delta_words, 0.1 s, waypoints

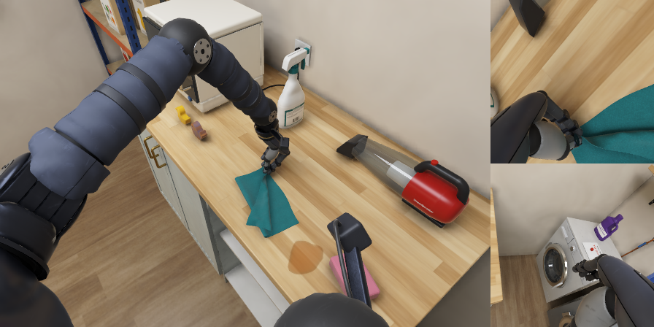R 143 399 39, 0 100 0, 99 0 -15, 96, tips 15 -12 123, 21 106 124, 4 106 125, -13 107 122, -28 104 102. L 31 723 655, -40 90 -16, -80 -43 -41, 0, tips 15 -41 124, 21 -51 126, 7 -50 127, -12 -47 122, -28 -48 109. Camera 1651, -4 73 69, 100 5 0

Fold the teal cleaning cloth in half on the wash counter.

R away 1 L left 1 down 1 tipaway 0t505465481i498520490m498513493r500500500l500500500
